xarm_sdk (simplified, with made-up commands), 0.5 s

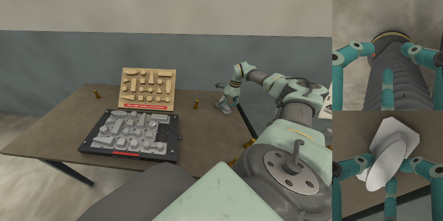R 352 -694 4, 0 0 -100, -21 -98 0, 34, tips 0 -30 146, 17 16 143, -16 16 144. L 364 379 86, 0 0 -100, 94 -33 0, 43, tips 0 30 146, 26 -15 146, -26 -15 146. Base. Camera 93 -46 491, 61 -40 -69, -55 -84 0
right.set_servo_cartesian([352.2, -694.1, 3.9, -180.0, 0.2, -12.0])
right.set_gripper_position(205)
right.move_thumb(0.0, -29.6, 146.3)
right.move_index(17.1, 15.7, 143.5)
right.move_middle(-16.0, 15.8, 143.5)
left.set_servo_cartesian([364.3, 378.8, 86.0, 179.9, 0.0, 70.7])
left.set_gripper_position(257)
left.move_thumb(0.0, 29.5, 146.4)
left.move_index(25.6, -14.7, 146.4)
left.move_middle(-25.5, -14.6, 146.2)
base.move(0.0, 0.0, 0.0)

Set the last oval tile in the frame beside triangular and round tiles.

right.set_servo_cartesian([353.7, -673.4, 30.7, -179.9, 0.2, -13.0])
right.set_gripper_position(65)
right.move_thumb(0.0, 1.4, 130.3)
right.move_index(1.6, -8.0, 131.7)
right.move_middle(-1.1, -10.2, 131.1)
left.set_servo_cartesian([364.6, 378.1, 86.2, 179.9, 0.1, 70.7])
left.set_gripper_position(258)
left.move_thumb(0.0, 29.6, 146.4)
left.move_index(25.7, -14.8, 146.3)
left.move_middle(-25.7, -14.6, 146.2)
base.move(0.1, 0.2, 0.0)
